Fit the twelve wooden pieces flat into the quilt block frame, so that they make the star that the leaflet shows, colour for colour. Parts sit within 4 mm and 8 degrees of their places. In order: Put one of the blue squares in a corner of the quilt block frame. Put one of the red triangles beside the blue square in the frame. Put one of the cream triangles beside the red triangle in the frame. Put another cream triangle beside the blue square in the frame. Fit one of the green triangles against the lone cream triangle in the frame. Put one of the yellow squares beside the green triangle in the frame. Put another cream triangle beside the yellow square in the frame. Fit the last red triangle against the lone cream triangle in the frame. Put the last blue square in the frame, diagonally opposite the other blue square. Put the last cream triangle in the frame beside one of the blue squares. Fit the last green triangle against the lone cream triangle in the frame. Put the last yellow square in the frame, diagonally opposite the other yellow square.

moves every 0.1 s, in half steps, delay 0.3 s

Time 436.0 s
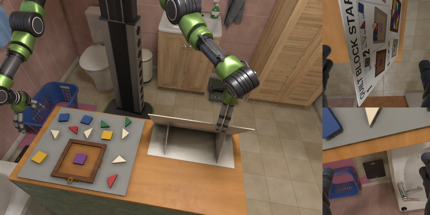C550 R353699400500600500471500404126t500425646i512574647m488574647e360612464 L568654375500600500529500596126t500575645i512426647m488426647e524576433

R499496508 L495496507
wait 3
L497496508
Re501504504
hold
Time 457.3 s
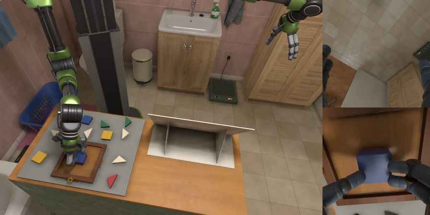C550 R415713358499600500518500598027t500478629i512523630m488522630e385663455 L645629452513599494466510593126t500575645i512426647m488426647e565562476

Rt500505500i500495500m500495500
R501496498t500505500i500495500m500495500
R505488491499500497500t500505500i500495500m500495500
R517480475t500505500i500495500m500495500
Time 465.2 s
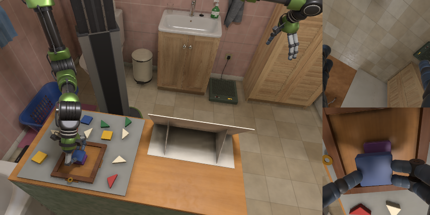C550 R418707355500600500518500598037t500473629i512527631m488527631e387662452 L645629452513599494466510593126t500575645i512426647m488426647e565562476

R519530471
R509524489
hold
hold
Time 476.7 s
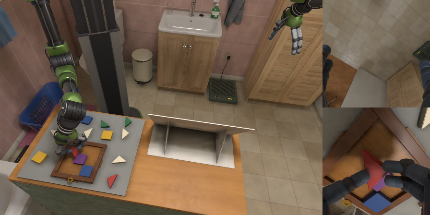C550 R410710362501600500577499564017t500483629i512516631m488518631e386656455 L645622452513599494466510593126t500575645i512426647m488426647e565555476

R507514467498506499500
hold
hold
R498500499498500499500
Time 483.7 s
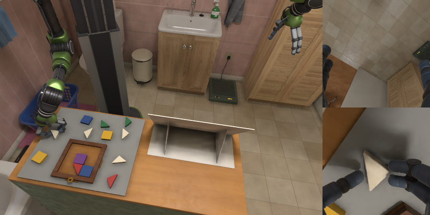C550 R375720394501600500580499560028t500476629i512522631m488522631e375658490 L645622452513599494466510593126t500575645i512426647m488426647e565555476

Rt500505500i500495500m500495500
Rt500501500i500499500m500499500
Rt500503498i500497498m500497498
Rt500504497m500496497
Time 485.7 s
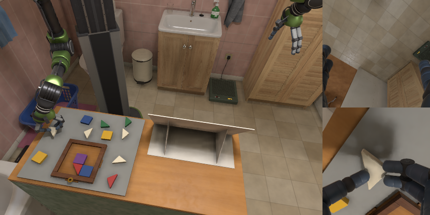C550 R375713394501600500580499560017t500482629i512517631m488517631e374658490 L645622452513599494466510593126t500575645i512426647m488426647e565555476

R497498501
R499496497500508500500
R505492491498520499500
R512490479494540499500
R518488469489560499500
R525486461481576496500
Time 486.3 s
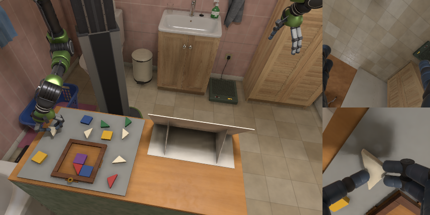C550 R375713394501600500580499560017t500482629i512517631m488517631e375658490 L645622452513599494466510593126t500575645i512426647m488426647e565555476

R527482456474586492500
R528480454468590487500
R527480456463590481500
R527480456461588475500
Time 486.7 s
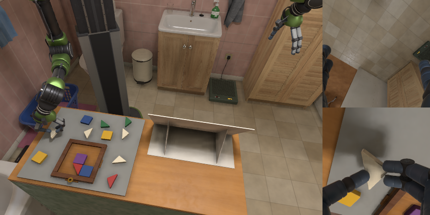C550 R378711389501600493596501530017t500482629i512517631m488517631e375658483 L645622452513599494466510593126t500575645i512426647m488426647e565555476

R528482459461586471500
R530484455464584466500
R530486455465584460500
R529490452470584455500
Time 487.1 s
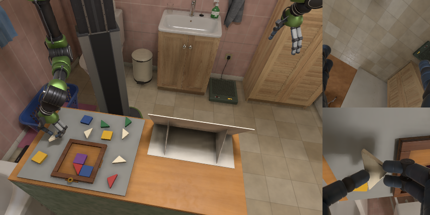C550 R384707381503596472598491481017t500482629i512517631m488517631e376659477 L645622452513599494466510593126t500575645i512426647m488426647e565555476

R529490452476584449500
R528492451484582447500
R528494451492582445500
R530494448500582443500
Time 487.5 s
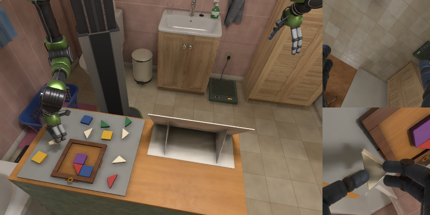C550 R389705373505588452575465444017t500482629i512517631m488517631e377659474 L645622452513599494466510593126t500575645i512426647m488426647e565555476

R530496448507582444500
R532498447511580444500
R532502447517580445500
R532506447524580449500
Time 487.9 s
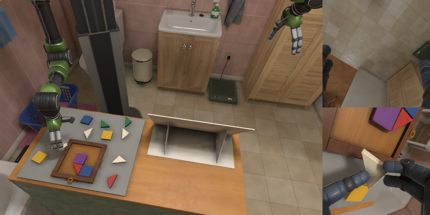C550 R394704364508583445529446421017t500482629i512517631m488517631e379658467 L645622452513599494466510593126t500575645i512426647m488426647e565555476

R532508447531582453500
R531510449541582461500
R532512452548580468500
R527516456552574477500
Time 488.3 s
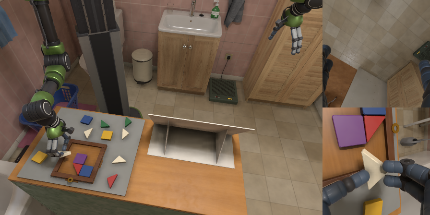C550 R400705356508586450477453415017t500482629i512517631m488517631e379656456 L645622452513599494466510593126t500575645i512426647m488426647e565555476

R525518461554566487500
R518520469551552495500
R512518475546540501500
R507516483537528503500
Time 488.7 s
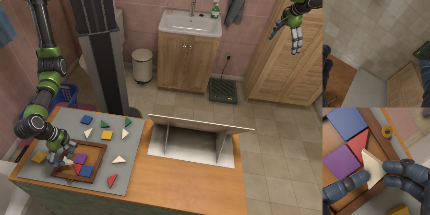C550 R405708348506595471435481426017t500482629i512517631m488517631e381651440 L645622452513599494466510593126t500575645i512426647m488426647e565555476

R504514489528520504500
R501512494519514504500
R499508497511508501500
R498504499
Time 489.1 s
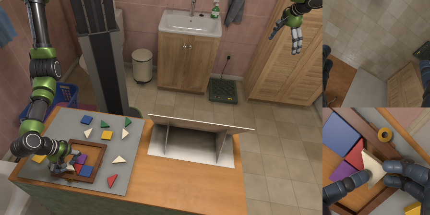C550 R407711345502600493421497439017t500482629i512517631m488517631e382642424 L645622452513599494466510593126t500575645i512426647m488426647e565555476

hold
hold
hold
R500502500501500498500
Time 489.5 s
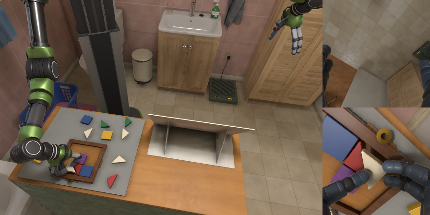C550 R408713344500600501417501444017t500482629i512517631m488517631e383638418 L645622452513599494466510593126t500575645i512426647m488426647e565555476

R504504498501498498500
R504506498
R503506499501498498500
R499510502
R499510502
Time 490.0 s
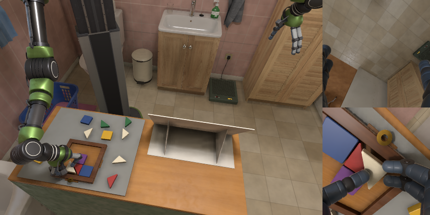C550 R408714344501600502417502444017t500482629i512517631m488517631e383637417 L645622452513599494466510593126t500575645i512426647m488426647e565555476

R496510502
R499508502
R502504501
R505502499
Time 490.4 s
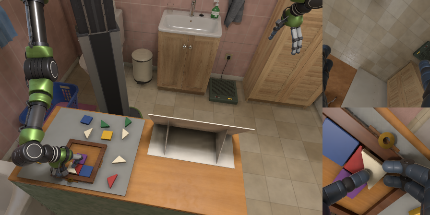C550 R409715343501600502418502443017t500482629i512517631m488517631e384636415 L645622452513599494466510593126t500575645i512426647m488426647e565555476

hold
hold
hold
hold
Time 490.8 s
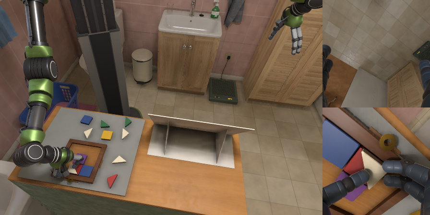C550 R410716343501600502418502443017t500482629i512517631m488517631e384635414 L645622452513599494466510593126t500575645i512426647m488426647e565555476

hold
hold
R498498503
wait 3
Rt500507496i500494497m500494497
Rt500499500i500499500m500499500
R497496501t500498500i500502500m500502500
Rt500497500i500503500m500503500
Rt500496500i500506500m500506500
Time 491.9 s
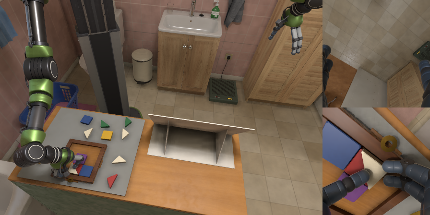C550 R410716343501600502418502443017t500482629i512517631m488517631e384635414 L645622452513599494466510593126t500575645i512426647m488426647e565555476

Rt500490500i500511500m500511500
hold
hold
hold
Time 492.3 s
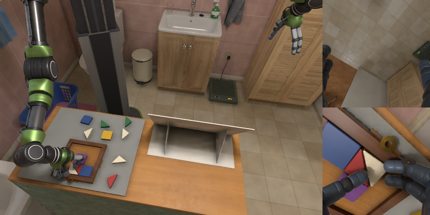C550 R410716343501600502418502443022t500480629i512519631m488519631e384635414 L645622452513599494466510593126t500575645i512426647m488426647e565555476

hold
R498494503
R498486503m500500499
R504478509498502499500
R517470519498506499500
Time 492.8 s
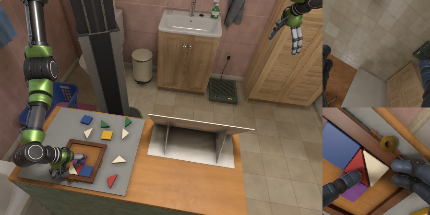C550 R410716343501600502418502443040t500471629i512528631m488528631e384635414 L645622452513599494466510593126t500575645i512426647m488426647e565555476

R536470539500510500500
R556474559499516502500
R576480578499522502500
R591484591499528502500
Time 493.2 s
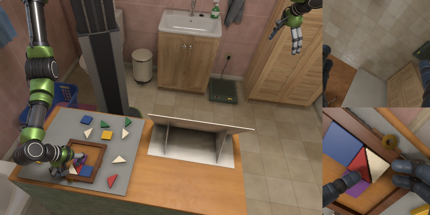C550 R411713344502600501417502444040t500471629i512528631m488528630e384637417 L645622452513599494466510593126t500575645i512426647m488426647e565555476

R601488601499530502500
R607492607499532502500
R609494613499532502500
R611498616500532500500
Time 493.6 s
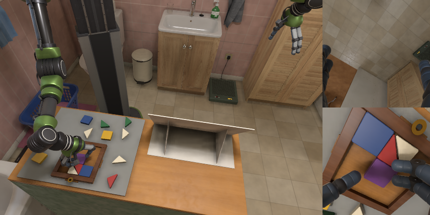C550 R422710354500600501412501453040t500471629i512528631m488528630e387646430 L645622452513599494466510593126t500575645i512426647m488426647e565555476

R611500616500532500500
R609504612500532500500
R598508602500530500500
R584514587498526499500
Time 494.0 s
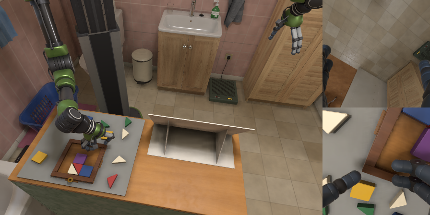C550 R439709371499600500405499469040t500471629i512528631m488528630e389653446 L645622452513599494466510593126t500575645i512426647m488426647e565555476

R564518569498520499500
R542520547498514499500
R523516529
R510510515
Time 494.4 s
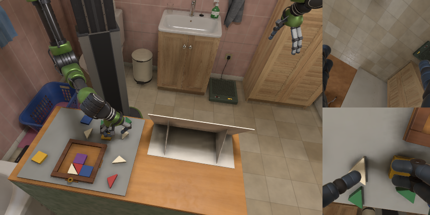C550 R456710388498600500401498486040t500471629i512528631m488528630e390656457 L645622452513599494466510593126t500575645i512426647m488426647e565555476

hold
hold
hold
R502510501500502500500
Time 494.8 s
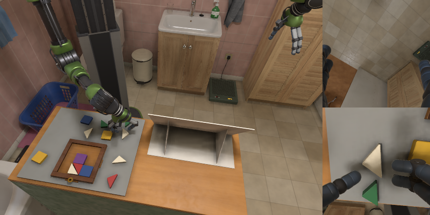C550 R462713394498600500400498492040t500471629i512528631m488528630e390656460 L645622452513599494466510593126t500575645i512426647m488426647e565555476

R504520500
R504530500
R500532500500502500500
R497528501
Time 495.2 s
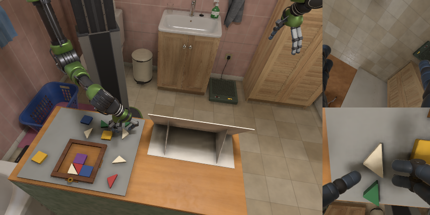C550 R462714394498600500400498493040t500471629i512528631m488528630e390656460 L645622452513599494466510593126t500575645i512426647m488426647e565555476

R497522501
R499514502
R499508502
hold
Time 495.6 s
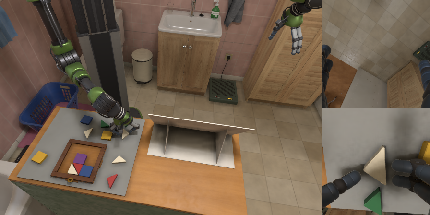C550 R463719394497600500400497494040t500471629i512528631m488528630e391656459 L645622452513599494466510593126t500575645i512426647m488426647e565555476

hold
hold
Rt500504500i500495499m500496500
Rt500505500m500495500
Ri500495499
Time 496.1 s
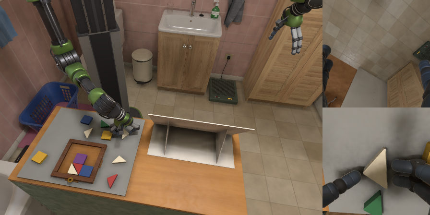C550 R463721394498600500400498494040t500471629i512528631m488528630e391656459 L645622452513599494466510593126t500575645i512426647m488426647e565555476

Rt500505500i500495500m500495500
Rt500505500i500495500m500495500
Rt500505500
Rt500505500i500495500m500495500
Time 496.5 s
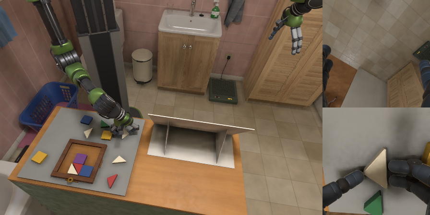C550 R463721394498600500400498494031t500475629i512524630m488524630e391656459 L645622452513599494466510593126t500575645i512426647m488426647e565555476

Rt500502499i500499499m500499499
Rt500502499i500498499m500498499
R497498501t500504498i500496498m500496498
hold
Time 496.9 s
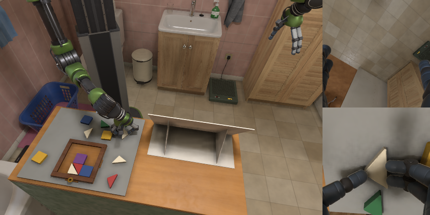C550 R463720394498600500400498494023t500480629i512520631m488520631e391656459 L645622452513599494466510593126t500575645i512426647m488426647e565555476

R497496501t500505498
R497494501i500495499m500495499
R499490502t500506497
R499486502i500495498m500495498
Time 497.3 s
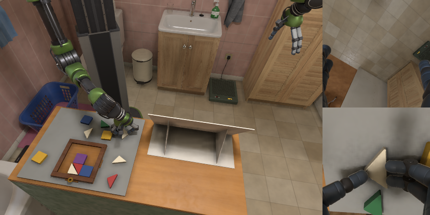C550 R463720394498600500400498494022t500480629i512520630m488520630e391656459 L645622452513599494466510593126t500575645i512426647m488426647e565555476

R499478502
R497472501t500508496i500494497m500494497
R497466501
R497464501
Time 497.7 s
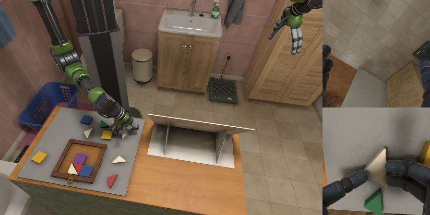C550 R463719394498600500400498494022t500480629i512520631m488520631e391656459 L645622452513599494466510593126t500575645i512426647m488426647e565555476

R498472503t500509495i500492496m500493496
hold
Rt500510494m500492496
hold
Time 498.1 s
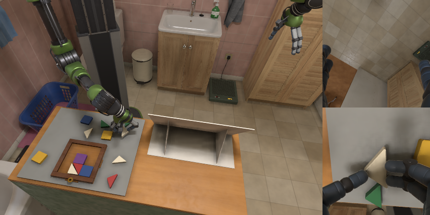C550 R463714394498600500400498494022t500480629i512520631m488520631e391656460 L645622452513599494466510593126t500575645i512426647m488426647e565555476

Rt500512494i500491496m500491496
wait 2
R491494492500506500500t500513492i500490495m500490495
R479488481500514500500
R460484457501530498500
R440482436501546498500
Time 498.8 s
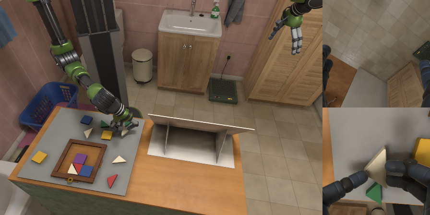C550 R463713394498600500400498494022t500480629i512520631m488520631e391656460 L645622452513599494466510593126t500575645i512426647m488426647e565555476

R423484417499560497500
R412486404498570499500
R409488397498574499500
R410492396498576499500
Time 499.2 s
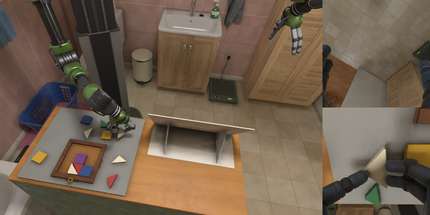C550 R459711389498600501400498507022t500480629i512520631m488520631e390656459 L645622452513599494466510593126t500575645i512426647m488426647e565555476

R413496395498576499500
R415502399497572501500
R425508409497564501500
R437514425497554501500
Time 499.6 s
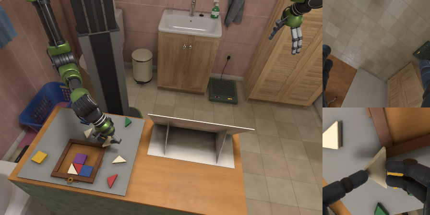C550 R445709373499600501411499545022t500480629i512520631m488520631e388656456 L645622452513599494466510593126t500575645i512426647m488426647e565555476

R455518449497538501500
R470518467497524501500
hold
R491506495498506499500
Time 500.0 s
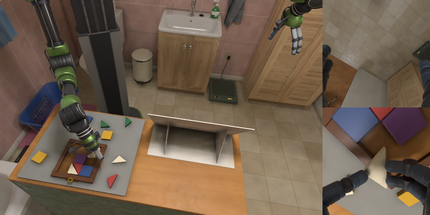C550 R433710358500600501433499574022t500480629i512520631m488520631e388654450 L645622452513599494466510593126t500575645i512426647m488426647e565555476

R496502500
hold
hold
hold
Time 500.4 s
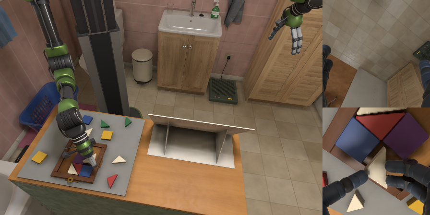C550 R430712353500600500441500581022t500480629i512520631m488520631e388654448 L645622452513599494466510593126t500575645i512426647m488426647e565555476

hold
R498506499502500501500
R498512499
R500516500
R500516500
R497514501
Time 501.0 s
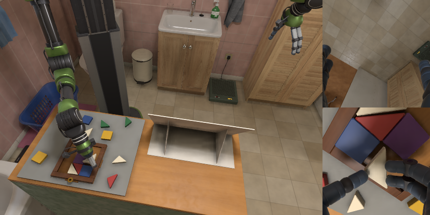C550 R430713353500600500442500581022t500480629i512520631m488520631e388654448 L645622452513599494466510593126t500575645i512426647m488426647e565555476

R497512501500500500500
R498508496
R499504495i500489494m500489495
R499500495
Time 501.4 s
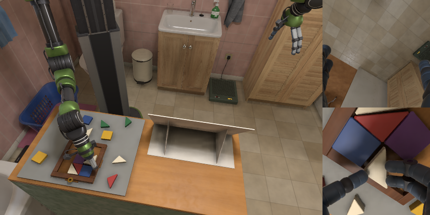C550 R430716353500600501442499581022t500480629i512520631m488520631e388653447 L645622452513599494466510593126t500575645i512426647m488426647e565555476

hold
hold
hold
Rt500510494i500491496m500492496
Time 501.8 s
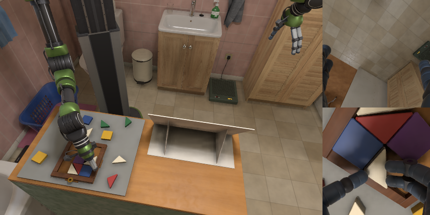C550 R430717352499600501442499581022t500480629i512520631m488520631e388653446 L645622452513599494466510593126t500575645i512426647m488426647e565555476

Rt500504498i500497499m500497499
Rt500499500i500501500m500501500
Rt500498500i500502500m500502500
Rt500496500i500504500m500504500
Rt500494500i500505500m500505500
hold
Ri500503500
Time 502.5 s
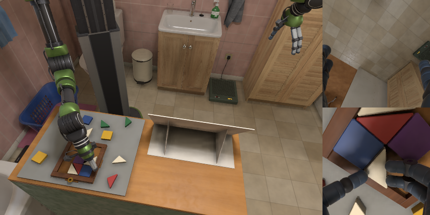C550 R430717352499600501442499581023t500480629i512520631m488520631e388653446 L645622452513599494466510593126t500575645i512426647m488426647e565555476

R497496501t500498501
R498484503m500501500
R499470511500494500500
R499464538500468500500
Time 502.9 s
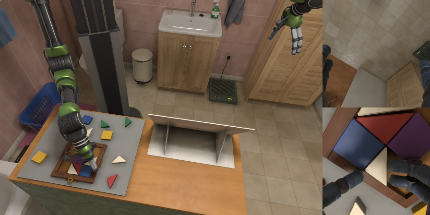C550 R430717352499600501442499581034t500474629i512525631m488525631e388653446 L645622452513599494466510593126t500575645i512426647m488426647e565555476

R499464571500438500500
R500472597500410500500
R500478613500392500500
R502486621501384498500
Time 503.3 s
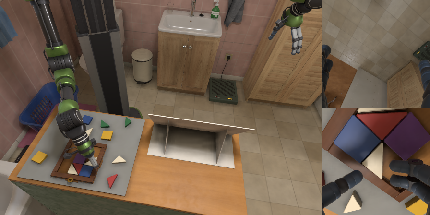C550 R430713355499600501435499576035t500473630i512526631m488525631e388654448 L645622452513599494466510593126t500575645i512426647m488426647e565555476

R505492625501380498500
R507496626501378498500
R506498628503378499500
R505500625503380499500
